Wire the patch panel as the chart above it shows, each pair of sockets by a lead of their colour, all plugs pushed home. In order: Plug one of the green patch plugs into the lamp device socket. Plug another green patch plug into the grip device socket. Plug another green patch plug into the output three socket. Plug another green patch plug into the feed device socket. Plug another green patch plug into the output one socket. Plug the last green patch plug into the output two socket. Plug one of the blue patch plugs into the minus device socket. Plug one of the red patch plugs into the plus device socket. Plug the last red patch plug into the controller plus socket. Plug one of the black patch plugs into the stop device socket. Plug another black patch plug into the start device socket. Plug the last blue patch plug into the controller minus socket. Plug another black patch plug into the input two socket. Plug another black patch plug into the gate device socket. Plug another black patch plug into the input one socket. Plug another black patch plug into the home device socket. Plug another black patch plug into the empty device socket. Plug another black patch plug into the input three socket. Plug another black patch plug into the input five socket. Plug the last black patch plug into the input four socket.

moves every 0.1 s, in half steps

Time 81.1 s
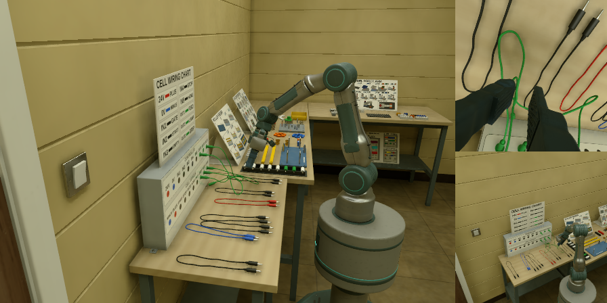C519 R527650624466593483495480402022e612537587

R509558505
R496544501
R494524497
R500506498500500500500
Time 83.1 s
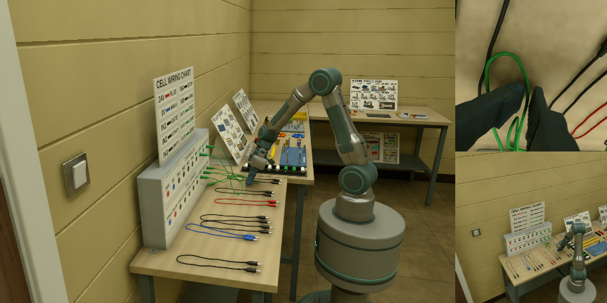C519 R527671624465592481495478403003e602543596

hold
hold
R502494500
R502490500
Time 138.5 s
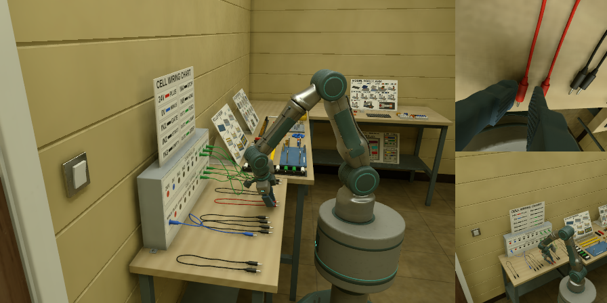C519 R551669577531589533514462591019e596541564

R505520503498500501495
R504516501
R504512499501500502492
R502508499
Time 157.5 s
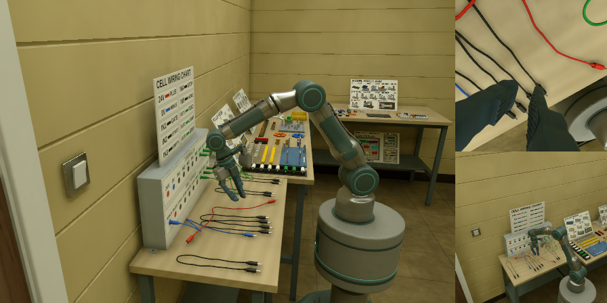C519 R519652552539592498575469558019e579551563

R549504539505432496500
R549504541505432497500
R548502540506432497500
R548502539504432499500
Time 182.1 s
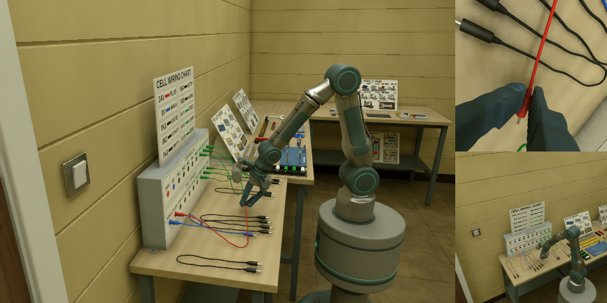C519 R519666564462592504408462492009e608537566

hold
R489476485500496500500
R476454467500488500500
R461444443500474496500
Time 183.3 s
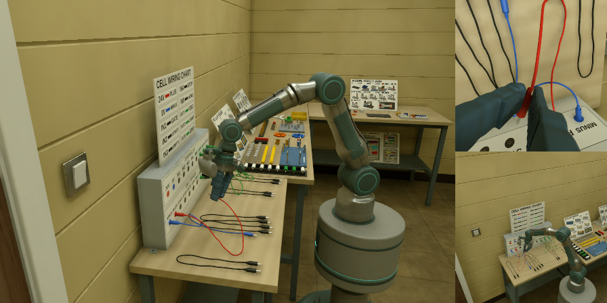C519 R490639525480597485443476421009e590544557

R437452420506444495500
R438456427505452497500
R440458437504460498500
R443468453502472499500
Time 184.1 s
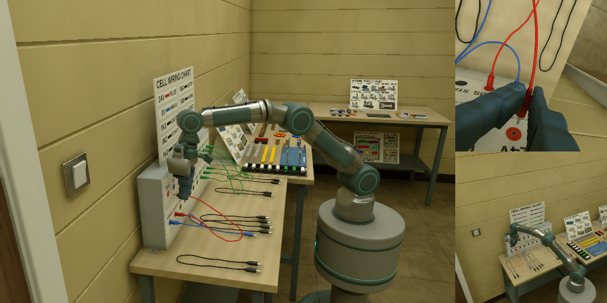C519 R467627504491598484483483403009e563568544

hold
hold
hold
hold
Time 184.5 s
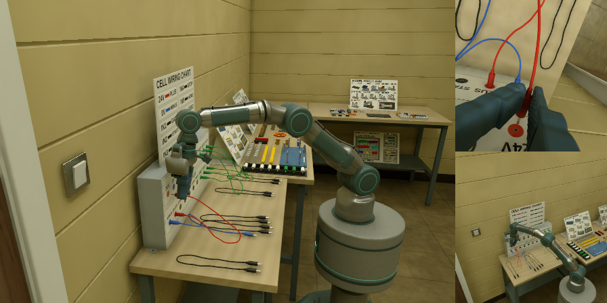C519 R466627504490598484483483403009e563569544

hold
hold
hold
hold
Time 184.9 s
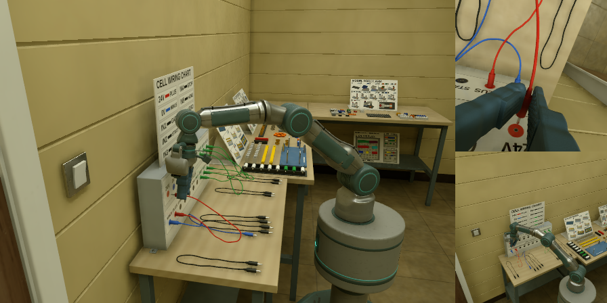C519 R466627504490598484483483403009e563569544

hold
hold
hold
hold
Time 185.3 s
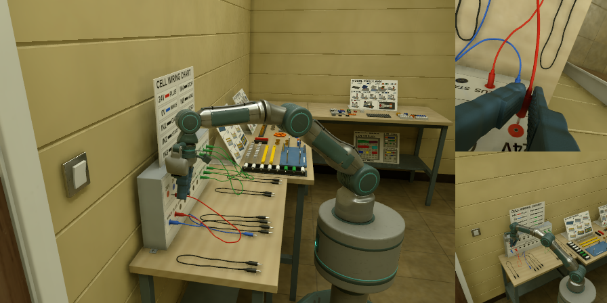C519 R466627504490598484483483403009e563569544

hold
hold
hold
hold
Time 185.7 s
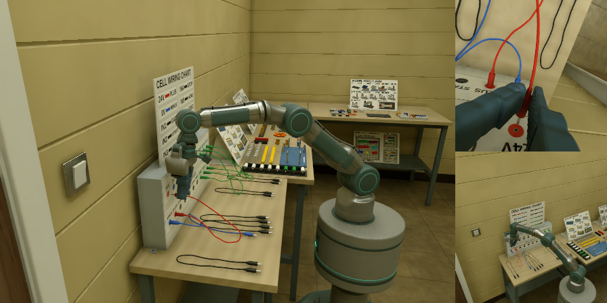C519 R466627504490598484483483403009e563569544

hold
hold
hold
hold
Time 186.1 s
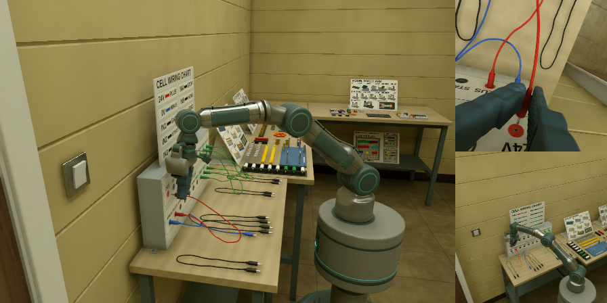C519 R466627504490598484483483403009e563569544

hold
hold
R498494502500498500500
R494494503500496502500
R492496503
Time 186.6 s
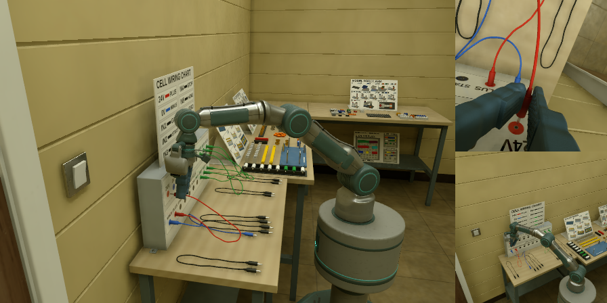C519 R465627504490598484484483403009e562570544

R492496503
R490496502
R488498502
hold
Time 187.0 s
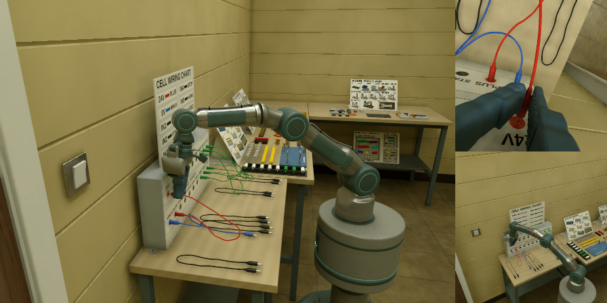C519 R462627504490598485484483403009e559573544

R498496502
hold
hold
R492496503
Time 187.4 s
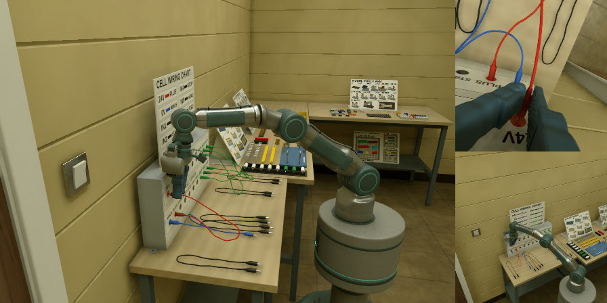C519 R462627505490598484485483403009e559574544

R483496505
R481498505
R483500505
hold
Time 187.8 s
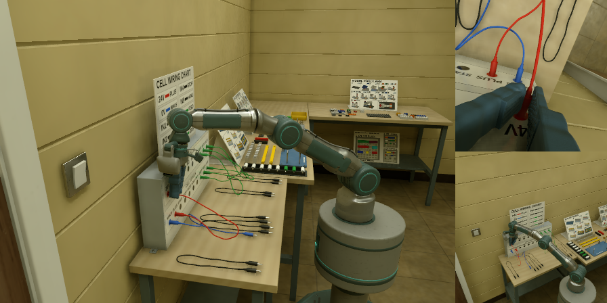C519 R459627505491598484484483403009e554580543

R494498503
R498498502
R500496502
R502496502
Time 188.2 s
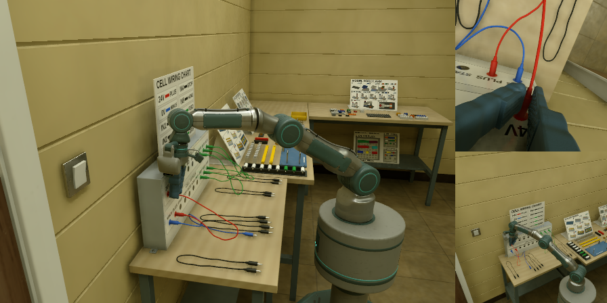C519 R459627505490598484485483403009e555579543

hold
hold
R500496502500500500514
R500496502500500500508
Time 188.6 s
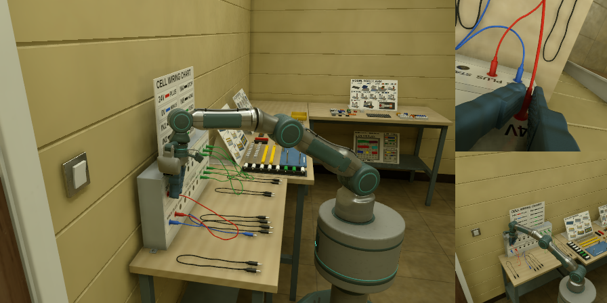C519 R459627505490598484485483403013e555578543

hold
hold
hold
hold
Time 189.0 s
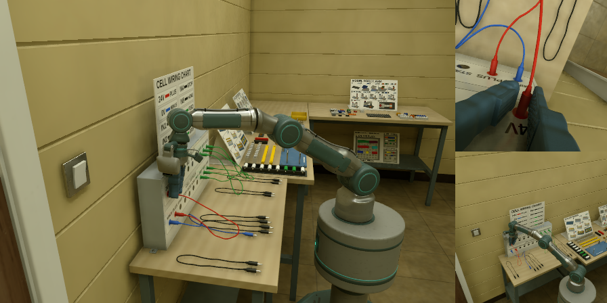C519 R459627505490598484485483403017e555579543

R506494501500498502500
R518478501500494502500
R535462504498484502500
R559460513496464503500
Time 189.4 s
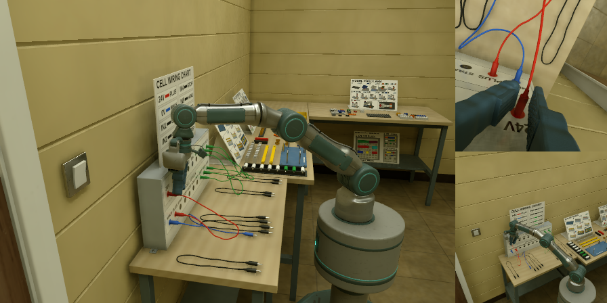C519 R464622505490598483494482402017e559573544

R577472523496444502500
R583486530496436502500
R576500531494434501500
R568510529494432501500
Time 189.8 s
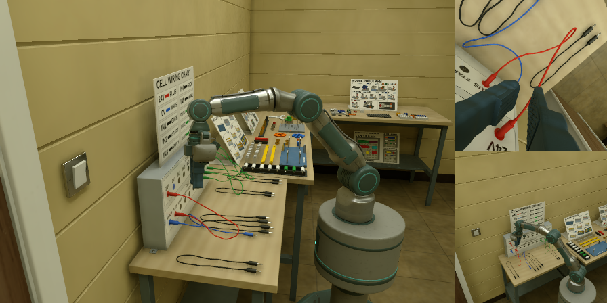C519 R480621511498597476540479411017e572558551

R564512524494432500500
R562512524496432500500
R560514525496432499500
R559516527495432496500
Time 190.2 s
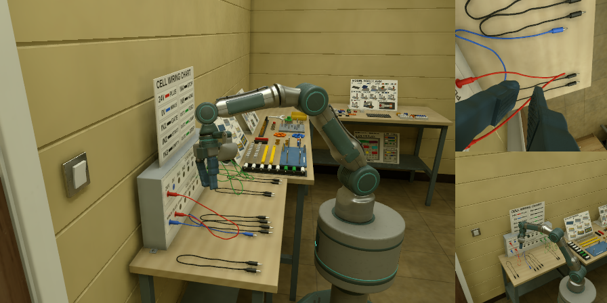C519 R492624516510596474578476442017e578553554

R558520526496432496500
R556522524495432496500
R556522525495432496500
R555524527496432495500
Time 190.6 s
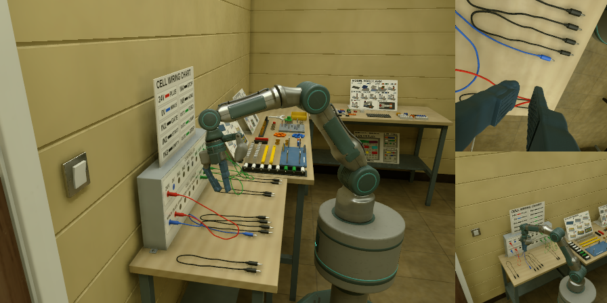C519 R504630520525595480596473488017e579551555

R553526524497432495500
R553528525497432494500
R552530525500432494500
R551532526501432494500
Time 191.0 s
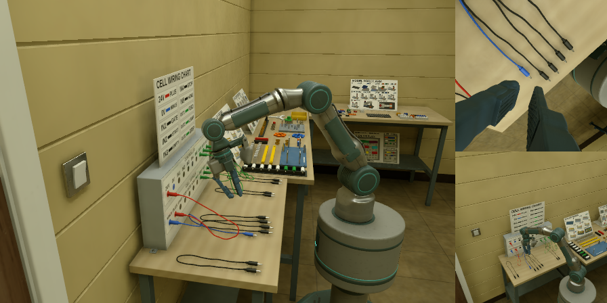C519 R515636525535593494588469537017e581551554

R551534526500432494500
R551536528500432494500
R551538527501432494500
R550544530502432494500
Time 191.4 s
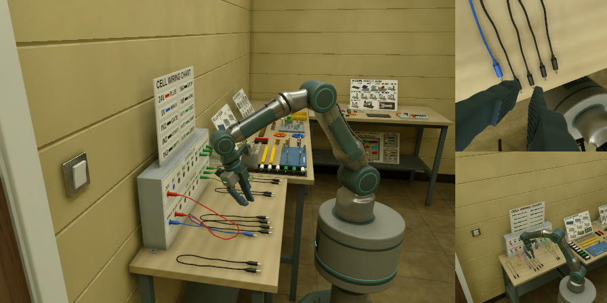C519 R526645531538591513557466575017e584549552

R551548533503434494500
R551554536505438496500
R552556534503446498500
R537554527502464499500
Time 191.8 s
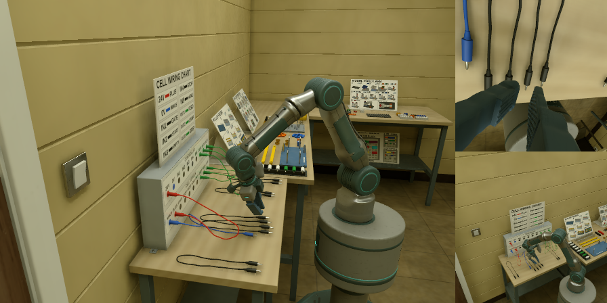C519 R537658538532590530520463591017e588547549

R519546519502484499500
R507528510
R503508503500500500500
hold
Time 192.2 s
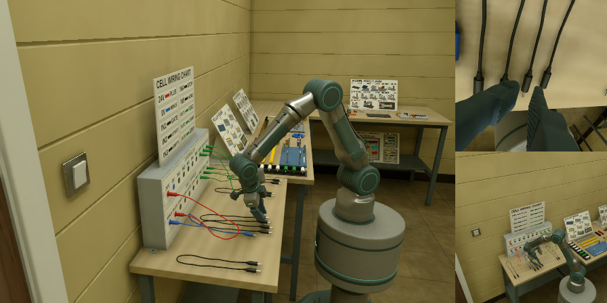C519 R538663540531590532516462591017e588548549

R502496501
hold
hold
R503508510500498500500
R503520518
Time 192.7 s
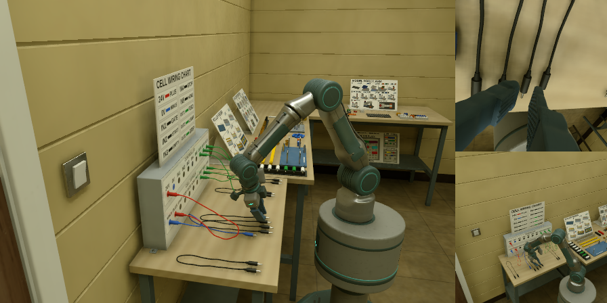C519 R538664541531589532515462591017e587548549

R505524519500498500500
R506524513
R503522505
R501520502501498502497
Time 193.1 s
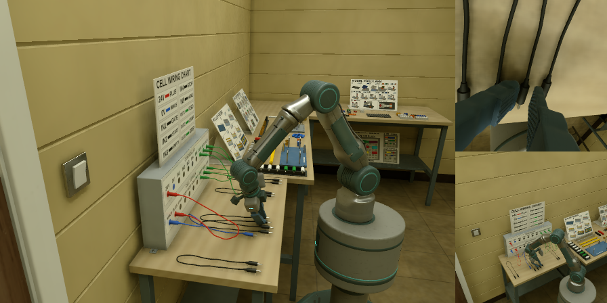C519 R538670543531589532515462591017e585549549

R502516501
R504512501498500501494
R502510501
R503508503
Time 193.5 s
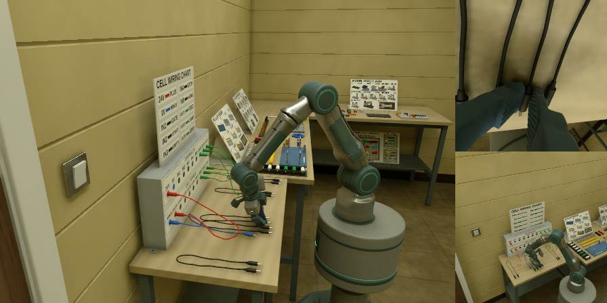C519 R538673543531590532514463592010e584550548

hold
R503506503500500500497
R503508503
hold
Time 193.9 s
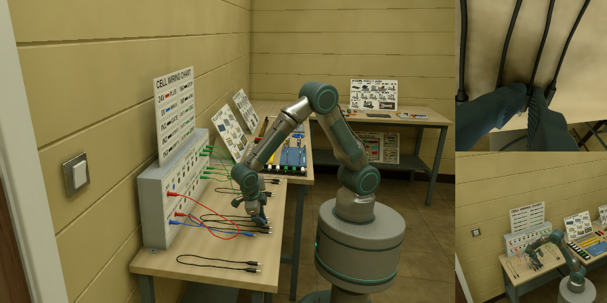C519 R538673543530590532515462592008e584550548

hold
R503506503
R502506501500500500500
R502502501
R502492501
R502476499
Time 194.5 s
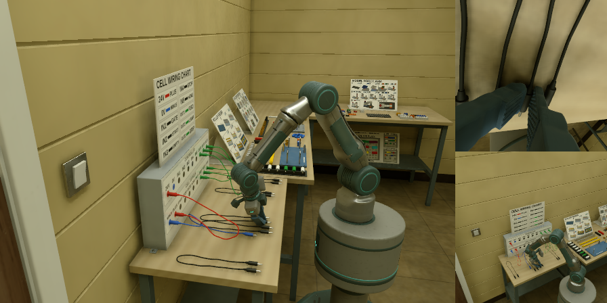C519 R538672543530590532515462591008e584550548

R503458495
R504452491
R502468493
hold
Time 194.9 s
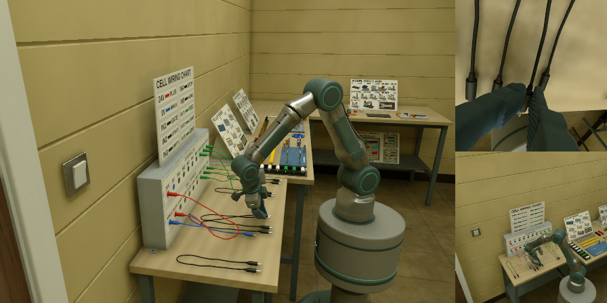C519 R539665542530590532515462592008e588547549

hold
hold
R484478502500516500500
R463462501498532501500
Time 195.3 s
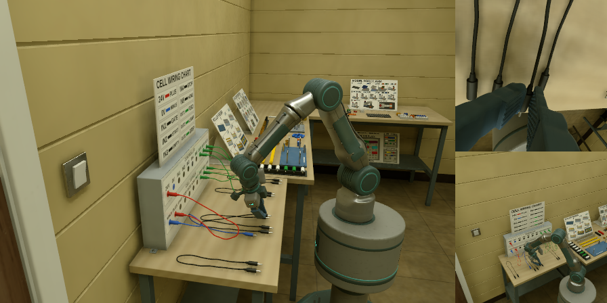C519 R537663542531590531518462591008e587548550

R454464501496550501500
R456476502496562501500
R457482499496568502500
R458484499495568503500
